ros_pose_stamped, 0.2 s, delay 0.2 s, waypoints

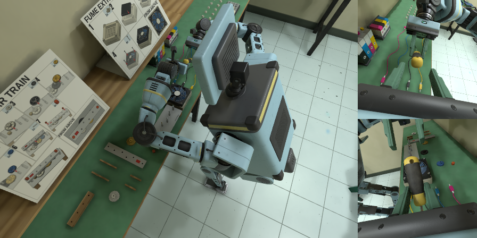R 456 -243 963, 0 87 -49, 100 1 1, 30. L 454 -148 1026, 0 -82 -57, -100 0 0, 55. Base. Camera 119 595 1892, 21 -43 -88, -90 -43 0
right_pose: {position: {x: 0.4560, y: -0.2432, z: 0.9633}, orientation: {x: -0.609, y: -0.614, z: -0.356, w: 0.355}}
right_gripper: {position: 0.0304}
left_pose: {position: {x: 0.4544, y: -0.1482, z: 1.0261}, orientation: {x: 0.626, y: -0.626, z: 0.329, w: 0.327}}
left_gripper: {position: 0.0549}
base: {forward: 0.0000, left: 0.0000, turn_left: 0.000}

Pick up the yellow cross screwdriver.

right_pose: {position: {x: 0.4560, y: -0.2433, z: 0.9633}, orientation: {x: -0.609, y: -0.614, z: -0.356, w: 0.355}}
right_gripper: {position: 0.0000}
left_pose: {position: {x: 0.4539, y: -0.1577, z: 1.0170}, orientation: {x: 0.625, y: -0.630, z: 0.325, w: 0.326}}
base: {forward: 0.0000, left: -0.0001, turn_left: 0.000}
